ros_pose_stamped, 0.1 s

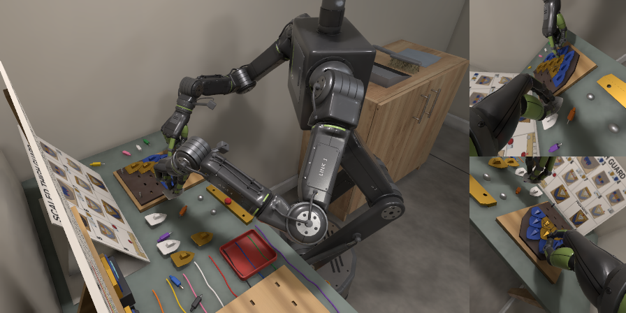R 483 0 36, 2 3 -100, 58 81 4, 0, tips 33 78 94, 28 110 121, 5 40 64, -10 37 59, -22 38 55. L 463 242 89, 15 3 -99, -58 81 -6, 5, tips 15 -37 124, 24 -55 126, 6 -57 125, -10 -42 56, -22 -42 51. Base. Camera 293 935 753, 0 -78 -63, -100 2 -2
right_pose: {position: {x: 0.4828, y: 0.0002, z: 0.0361}, orientation: {x: 0.306, y: 0.952, z: 0.018, w: 0.003}}
right_gripper: {position: 0.0000}
right_thumb: {thumb_x: 0.0332, thumb_y: 0.0779, thumb_z: 0.0940}
right_index: {index_x: 0.0283, index_y: 0.1096, index_z: 0.1215}
right_middle: {middle_x: 0.0054, middle_y: 0.0403, middle_z: 0.0636}
right_ring: {ring_x: -0.0099, ring_y: 0.0374, ring_z: 0.0589}
right_little: {little_x: -0.0218, little_y: 0.0379, little_z: 0.0547}
left_pose: {position: {x: 0.4630, y: 0.2419, z: 0.0888}, orientation: {x: -0.309, y: 0.948, z: -0.007, w: 0.077}}
left_gripper: {position: 0.0047}
left_thumb: {thumb_x: 0.0145, thumb_y: -0.0365, thumb_z: 0.1245}
left_index: {index_x: 0.0242, index_y: -0.0551, index_z: 0.1258}
left_middle: {middle_x: 0.0062, middle_y: -0.0572, middle_z: 0.1253}
left_ring: {ring_x: -0.0105, ring_y: -0.0425, ring_z: 0.0559}
left_little: {little_x: -0.0221, little_y: -0.0418, little_z: 0.0511}
base: {forward: 0.0000, left: 0.0000, turn_left: 0.000}

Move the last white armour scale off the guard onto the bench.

right_pose: {position: {x: 0.4813, y: -0.0026, z: 0.0281}, orientation: {x: 0.306, y: 0.952, z: 0.000, w: 0.000}}
right_thumb: {thumb_x: 0.0330, thumb_y: 0.0781, thumb_z: 0.0943}
right_index: {index_x: 0.0283, index_y: 0.1006, index_z: 0.1245}
right_ring: {ring_x: -0.0100, ring_y: 0.0374, ring_z: 0.0588}
right_little: {little_x: -0.0216, little_y: 0.0380, little_z: 0.0548}
left_pose: {position: {x: 0.4321, y: 0.2830, z: 0.0868}, orientation: {x: -0.306, y: 0.945, z: 0.010, w: 0.118}}
left_gripper: {position: 0.0000}
left_thumb: {thumb_x: 0.0169, thumb_y: -0.0551, thumb_z: 0.1178}
left_index: {index_x: 0.0221, index_y: -0.0447, index_z: 0.1220}
left_middle: {middle_x: 0.0056, middle_y: -0.0484, middle_z: 0.1210}
left_ring: {ring_x: -0.0107, ring_y: -0.0427, ring_z: 0.0556}
left_little: {little_x: -0.0216, little_y: -0.0419, little_z: 0.0512}
base: {forward: 0.0001, left: 0.0000, turn_left: 0.000}
